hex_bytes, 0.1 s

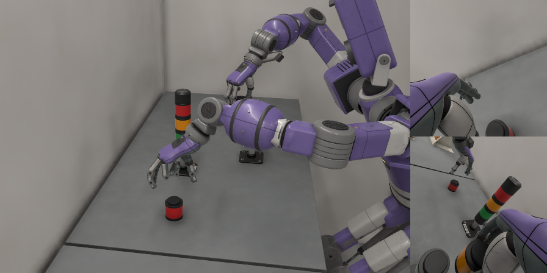R 125 525 1362, 1 100 0, -82 1 -57, 42, tips 15 16 124, 24 72 126, 5 72 125, -10 43 56. L -75 602 987, 0 100 0, 98 0 21, 92, tips 15 6 125, 24 -100 126, 6 -101 125, -10 -40 66. Base. Camera 718, 1 43 90, 100 -1 0

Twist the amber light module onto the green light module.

800800800800800800B898008008008008008008008008008008008008108047FE8008008000AA800800800800800800800800800800800800806806805
